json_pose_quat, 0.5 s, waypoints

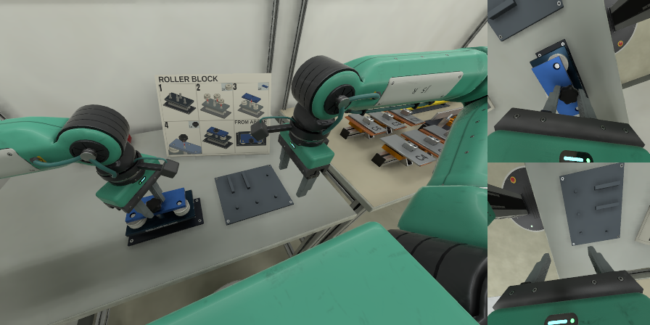R 317 -225 160, 0 0 -100, 100 -5 0, 76. L 395 104 108, 0 0 -100, -80 60 0, 35. Base. Camera 130 -30 464, 65 -25 -72, -36 -93 0
{"right": {"position": [0.317, -0.225, 0.160], "rotation": [0.001, 0.725, 0.689, 0.000], "gripper": 0.076}, "left": {"position": [0.395, 0.104, 0.108], "rotation": [0.001, 0.449, -0.894, 0.001], "gripper": 0.035}, "base": [0.000, 0.000, 0.000]}

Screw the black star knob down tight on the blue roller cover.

{"right": {"position": [0.317, -0.224, 0.160]}, "left": {"position": [0.395, 0.105, 0.107], "rotation": [0.001, -0.074, -0.997, 0.000], "gripper": 0.000}}
